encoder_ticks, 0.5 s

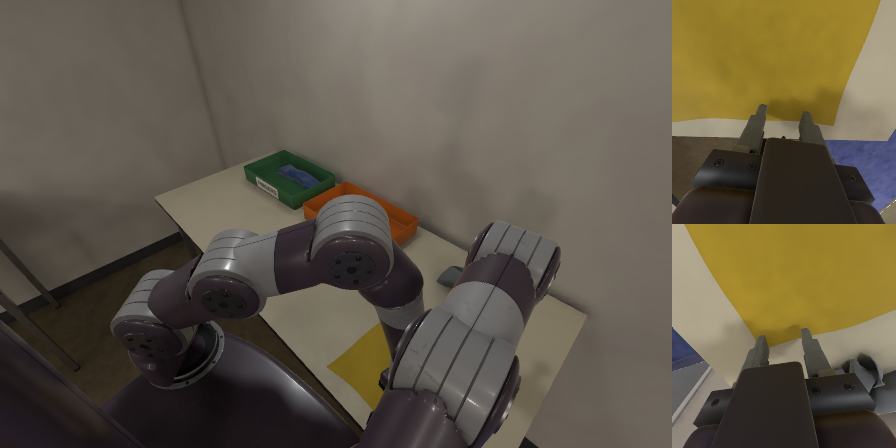R joints 1 51 23 75 0 31 -164, 517 -195 35, 0 0 -100, 30 96 0, 48. L joints -54 56 1 109 0 14 37, 290 -124 35, 0 0 -100, -29 -96 0, 48. Torso joints 801. Base. Camera 6 -206 760, 60 50 -62, 63 -78 -3
2056,2628,2308,2906,2050,2396,186,48,1435,2682,2056,3286,2042,2213,2471,48,801,0,0,2048

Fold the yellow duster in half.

2057,2631,2307,2903,2050,2397,184,48,1435,2685,2055,3282,2043,2216,2471,48,801,-12,3,2154
